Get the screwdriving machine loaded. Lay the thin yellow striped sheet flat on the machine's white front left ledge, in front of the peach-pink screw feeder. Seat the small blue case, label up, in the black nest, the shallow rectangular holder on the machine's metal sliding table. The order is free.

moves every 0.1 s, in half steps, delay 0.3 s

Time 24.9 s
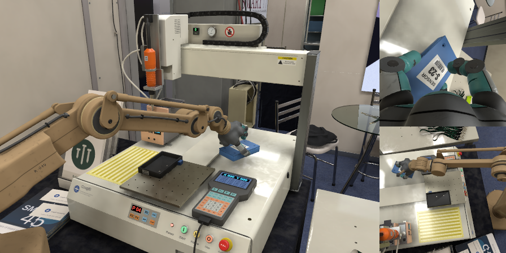C520 R549617527560566545578462450068t500446619i518511612m449529619e441554430

R389494474498480501500
R392496474498480501500
R391498475500480503500
R389500474500480503500
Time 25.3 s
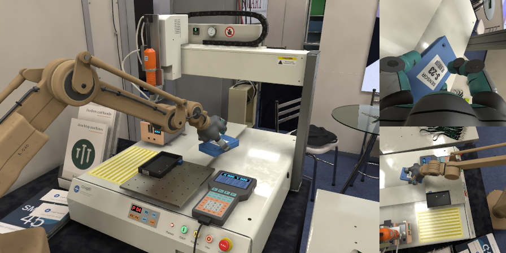C520 R527611522554565553584462461068t500446619i518511612m449529619e430532423

R389498474500480500500
R392498474500480500500
R396502476498480501500
R410510481498484501500
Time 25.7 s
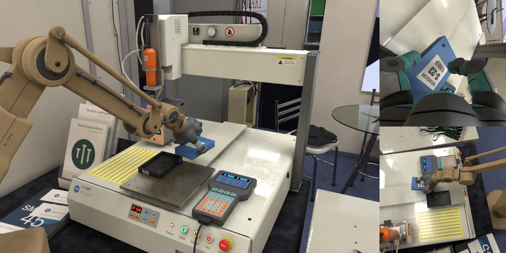C520 R503611517546565560589463473068t500446619i518511612m449529619e420520417

R431516485500490503500
R453520491
R470520493
R485514497
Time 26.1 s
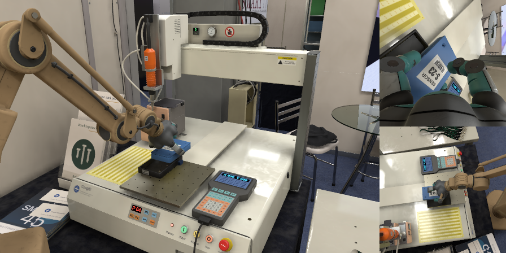C520 R479612511537565566591462486068t500446619i518511612m449529619e410513412

R494504499
R499500498m534479488
Rm534479488
Rm534479488
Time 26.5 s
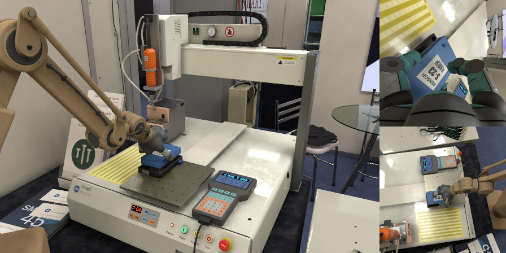C520 R474616510536566566592463487068t500446619i518511612m449529619e410513412

Rm534479488
R500498500499500498500m534479488
R498502501493498498500m534479488
R497506502489498496500t500526493m534479488
R497508502489500496500m534479488
R498508501m534479488
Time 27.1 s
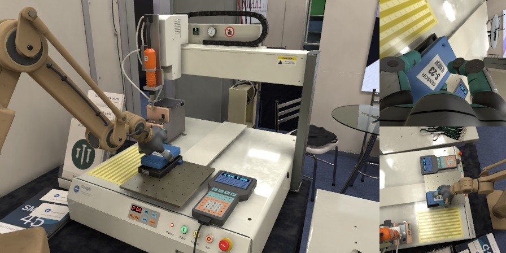C520 R474616510536566566592463487068t500446619i518511612m449529619e410513412

R500506503m534479488
R499504506m534479488
R498502507m534479488
R498502504504500499500m534479488
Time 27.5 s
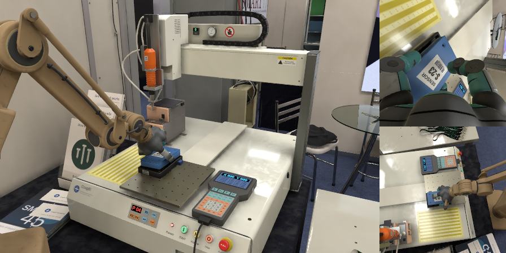C520 R473618511537569562591460490068t500446619i518511612m449529619e410514414

R499504498508500501500m534479488
R500504497510500503500m534479488
R502506496507500502500m534479488
R501506494506500501500m534479488
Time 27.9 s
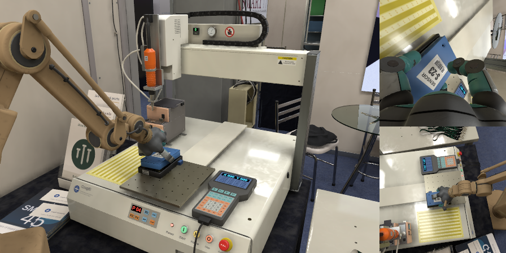C520 R473619512537568563591460489068t500446619i518511612m449529619e410515415

Rm534479488
R500500497m534479488
Rm534479488
Rm534478488
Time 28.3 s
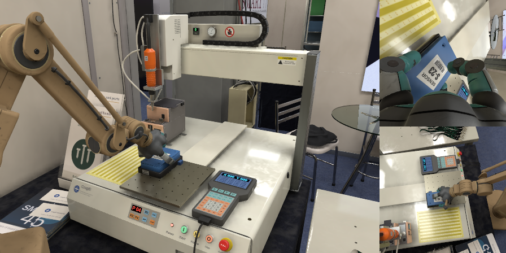C520 R473620511536565566591462488068t500446619i518511612m449529619e411515416

Rt500523495m530481491
Rt500510499m513491499
R499500498t500499500m501500500
Ri501500500m500500501
R500498500i501501500m500500501
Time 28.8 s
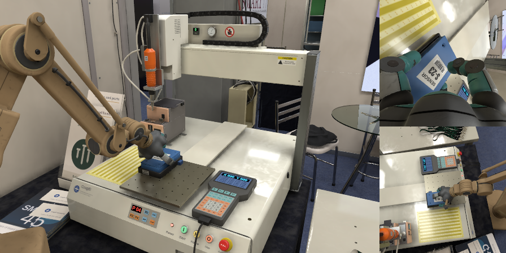C520 R473620511536565567592462487069t500446619i518511612m449529619e412515416

Rt500501500i502501500m500500501
R502496499t500499500i503502501m499500500
Rt500495500i509505503m497502499
R499496498t500490500i518510506m494504499
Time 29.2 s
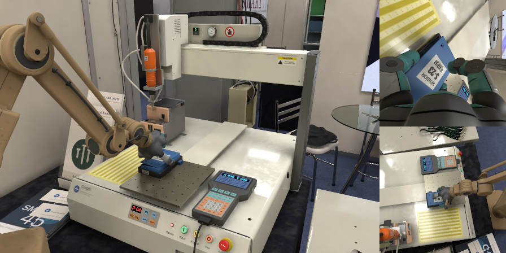C520 R473620511537565567591462487073t500444619i519511612m447531620e412515416

R499496498t500488500i525514507m491505500
R500494500t500489500i528516505m490506500
R498480497t500489500i528516503m489506500
R494462492i522513501
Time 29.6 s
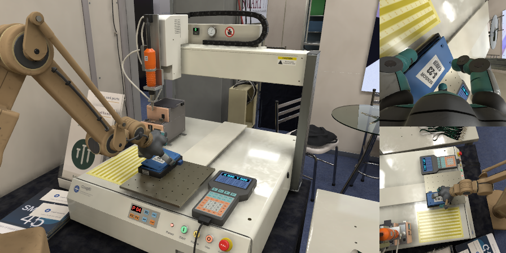C520 R473620511536565567592462487086t500438619i528516616m443533620e411515415

R486442475t500496500m496502500
R477426457t500501500m501500500
R471422442i503502499
R468426439t500502500m503498500
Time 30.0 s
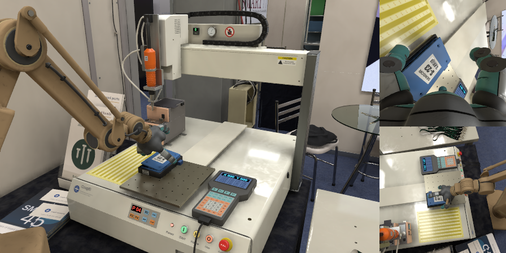C520 R473614510536565566592462487126t500426619i557533621m432539619e409513412

R472442451t500501500
R480460467m502499500
R489478483m502499500
R497490492m502499500
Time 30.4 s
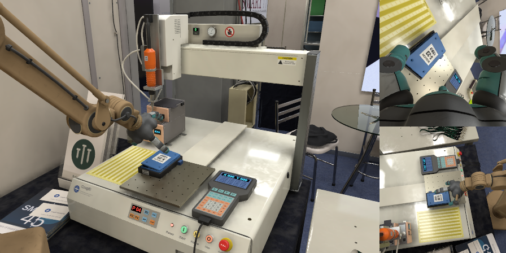C520 R466598498536565566592462488126t500427619i562536620m434538620e399503396

Rm502499500
hold
hold
R513508507
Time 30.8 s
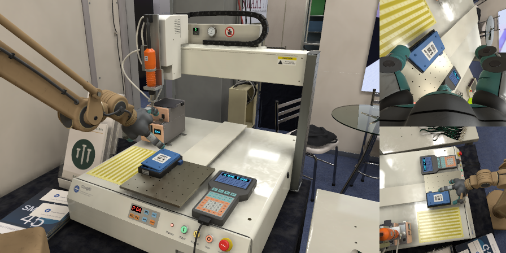C520 R464594494536565567592462487124t500428619i562536620m437536620e393500389

R529516515
R549526528
R562532535
R569538541
R569542541
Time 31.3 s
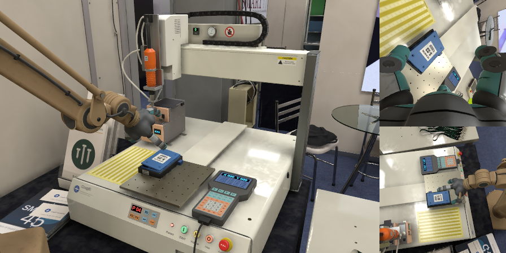C520 R467596496536565567592462487124t500428619i562536620m437536620e396501392

R553546533
R531546521
R515540513
R506532508
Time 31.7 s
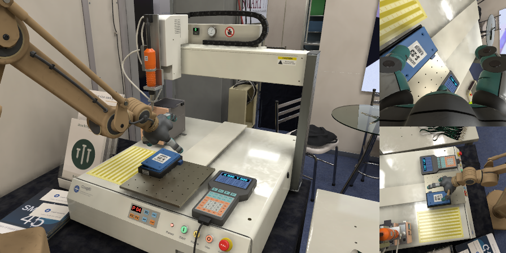C520 R482604504536565567592462488124t500428619i562536620m437536620e408508404

R502518503
hold
R500498500
hold
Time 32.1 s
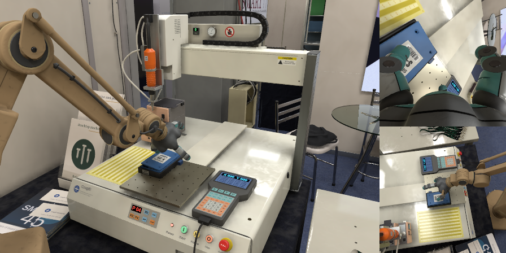C520 R486613508536565567592462487124t500428619i562536620m437536620e415514411

R500500500
R499504498
R499508498
R500510500
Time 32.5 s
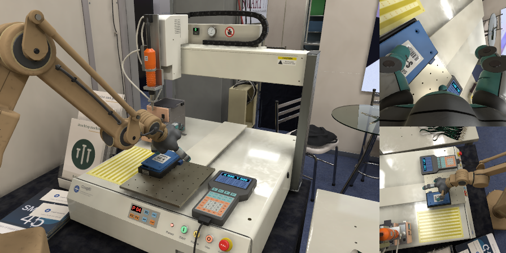C520 R486614508536565567592462487124t500428619i562536620m437536620e415514411

R500510500
R500510500
R499512498
R500512500
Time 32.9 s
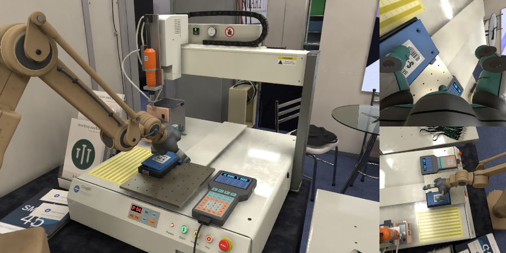C520 R486615508536565567591462487124t500428619i562536620m437536620e415515412

R500510500
R500498500
hold
hold
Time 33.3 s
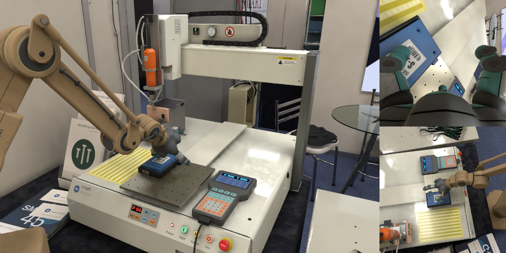C520 R486617508536565567592462487123t500429620i562536620m437536620e416516413

hold
hold
hold
R502480499
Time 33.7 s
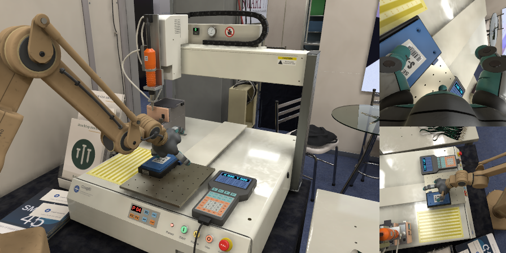C520 R486617508536565567592462487123t500428620i562536620m437536620e416516413

R498456494
R485436474
R474428452
R467428440
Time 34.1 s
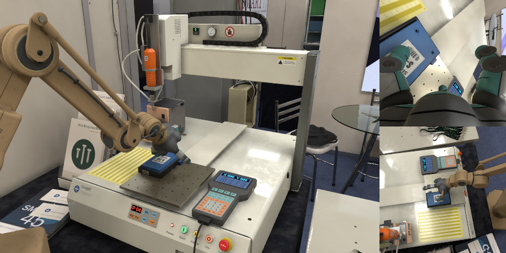C520 R486614508536565566592462487124t500428620i562536620m437536620e415515412

R465434438
R472450451
R483468468
R493484485
